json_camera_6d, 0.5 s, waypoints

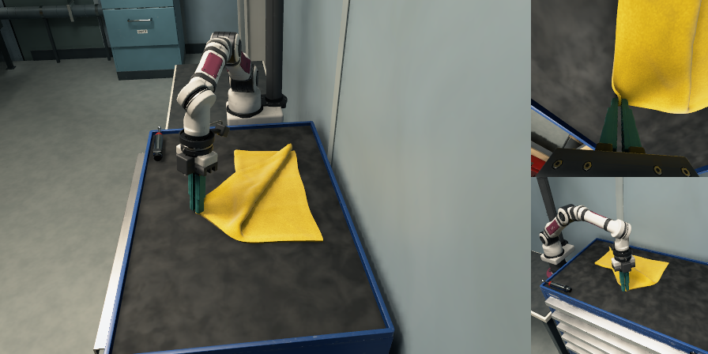R -148 62 925, -8 85 51, 78 38 -50, 5. Camera 1585, 0 -80 -61
{"arm": {"position": [-0.148, 0.062, 0.925], "rotation": [0.622, -0.360, 0.695, 0.779, 0.376, -0.502], "gripper": 0.005}}

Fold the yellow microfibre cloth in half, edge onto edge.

{"arm": {"position": [-0.145, 0.066, 0.925], "rotation": [0.622, -0.359, 0.696, 0.779, 0.374, -0.503], "gripper": 0.000}}
